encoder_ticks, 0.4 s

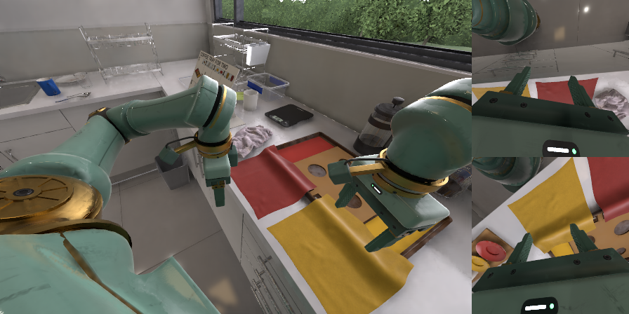R joints 116 17 -95 105 -109 104 -86, 422 -18 160, 0 0 -100, 63 77 0, 75. L joints 72 63 -48 143 150 -142 92, 328 255 132, -1 0 -100, 63 77 0, 75. Torso joints 274. Base. Head 40 42. Camera 157 54 465, 57 48 -67, 64 -77 0
3363,2239,970,3248,812,3233,1073,75,2862,2762,1498,3670,3759,433,3096,75,274,0,0,2048,2504,2527

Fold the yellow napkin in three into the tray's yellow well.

3344,2275,991,3323,790,3245,1287,63,2930,2683,1410,3646,3727,452,2967,63,273,0,0,2048,2504,2527
